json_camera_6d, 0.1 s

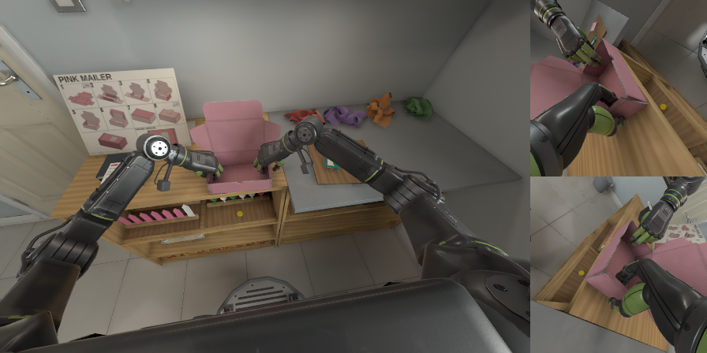R 15 -27 649, -1 39 92, -100 9 -5, 26, tips 15 27 124, 24 68 125, 6 68 125, -10 41 59, -22 40 54. L -196 1 644, -7 39 92, -99 10 -12, 4, tips 14 -39 123, 23 -57 125, 6 -58 124, -10 -43 56, -22 -42 51. Base. Head -8 52. Camera 542, 0 -62 -79
{"right": {"position": [0.015, -0.027, 0.649], "rotation": [0.098, 0.917, -0.386, -0.995, 0.087, -0.048], "gripper": 0.026, "thumb": [0.015, 0.027, 0.124], "index": [0.024, 0.068, 0.125], "middle": [0.006, 0.068, 0.125], "ring": [-0.010, 0.041, 0.059], "little": [-0.022, 0.040, 0.054]}, "left": {"position": [-0.196, 0.001, 0.644], "rotation": [0.139, 0.917, -0.374, -0.988, 0.100, -0.120], "gripper": 0.004, "thumb": [0.014, -0.039, 0.123], "index": [0.023, -0.057, 0.125], "middle": [0.006, -0.058, 0.124], "ring": [-0.010, -0.043, 0.056], "little": [-0.022, -0.042, 0.051]}, "base": [0.000, 0.000, 0.000], "head": [-0.141, 0.906]}

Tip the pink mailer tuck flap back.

{"right": {"position": [0.015, -0.027, 0.648], "rotation": [0.099, 0.917, -0.387, -0.995, 0.087, -0.047], "gripper": 0.030, "thumb": [0.015, 0.025, 0.124], "index": [0.024, 0.069, 0.125], "middle": [0.006, 0.070, 0.125], "ring": [-0.010, 0.040, 0.063], "little": [-0.022, 0.040, 0.058]}, "left": {"position": [-0.197, 0.005, 0.649], "rotation": [0.138, 0.914, -0.382, -0.988, 0.097, -0.123], "gripper": 0.000, "thumb": [0.018, -0.065, 0.110], "index": [0.021, -0.045, 0.120], "middle": [0.006, -0.048, 0.120], "ring": [-0.010, -0.043, 0.056], "little": [-0.022, -0.042, 0.051]}, "base": [0.000, 0.000, 0.000], "head": [-0.141, 0.906]}
